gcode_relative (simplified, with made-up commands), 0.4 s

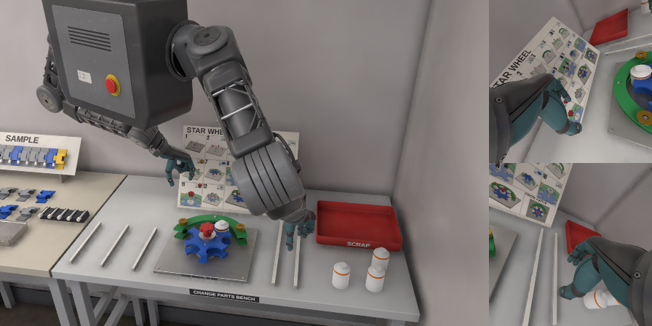R 227 -366 96, 0 2 -100, 100 5 0, 57, tips 15 11 125, 23 83 125, 6 83 125, -10 40 66. L 219 81 141, 0 0 -100, -94 35 0, 34, tips 15 -13 125, 15 -81 126, 6 -44 74, -10 -40 66. Base. Camera -622 -822 860, 70 53 -48, 60 -80 0

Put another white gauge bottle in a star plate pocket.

T1 G91 G1 X15.4 Y-99.1 Z-4.4 A-0.4 B-0.4 C-10.4 S57.2
T2 G91 G1 X0.0 Y0.0 Z0.0 A0.0 B0.0 C0.0 S33.7
